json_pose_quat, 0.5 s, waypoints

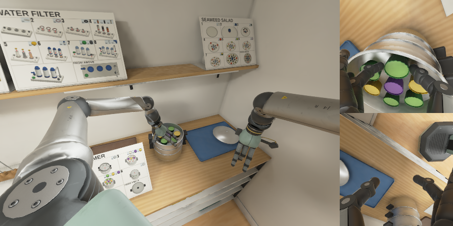R 618 -33 281, 0 0 -100, -100 -5 0, 62, tips 0 -41 145, 23 100 132, 0 39 146, -23 100 132. L 517 383 179, 19 -16 -97, -28 94 -21, 45, tips 0 33 145, 23 -87 141, 0 -30 147, -23 -87 140. Base. Head 36 35. Camera 128 54 773, 66 47 -58, 58 -81 0
{"right": {"position": [0.618, -0.033, 0.281], "rotation": [0.000, -0.724, 0.690, 0.003], "gripper": 0.062, "thumb": [0.000, -0.041, 0.145], "index": [0.023, 0.100, 0.132], "middle": [0.000, 0.039, 0.146], "ring": [-0.023, 0.100, 0.132]}, "left": {"position": [0.517, 0.383, 0.179], "rotation": [0.084, -0.150, 0.981, -0.094], "gripper": 0.045, "thumb": [0.000, 0.033, 0.145], "index": [0.023, -0.087, 0.141], "middle": [0.000, -0.030, 0.147], "ring": [-0.023, -0.087, 0.140]}, "base": [0.000, 0.000, 0.000], "head": [0.621, 0.618]}

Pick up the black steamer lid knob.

{"right": {"position": [0.618, -0.032, 0.281], "rotation": [0.001, -0.723, 0.690, 0.003], "index": [0.023, 0.102, 0.129], "ring": [-0.023, 0.102, 0.129]}, "left": {"gripper": 0.054, "thumb": [0.000, 0.037, 0.145], "index": [0.023, -0.098, 0.134], "middle": [0.000, -0.035, 0.147], "ring": [-0.023, -0.098, 0.133]}, "head": [0.619, 0.619]}
